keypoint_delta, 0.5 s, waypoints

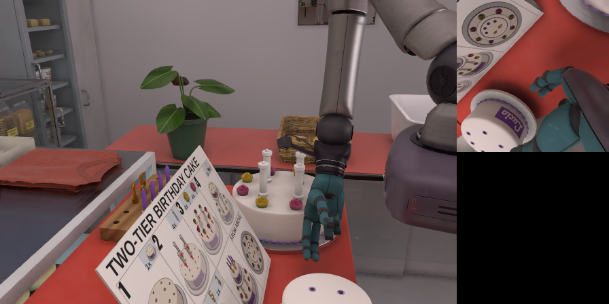R 159 418 660, -15 25 -96, -14 95 27, 83, tips 15 -2 124, 23 96 126, 6 96 126, -10 40 66, -22 39 59. Base. Camera 539, -1 35 94, 100 2 0

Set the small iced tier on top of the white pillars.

R498569457487457515518458472t500500500i500500500m500500500r500500499l501500499
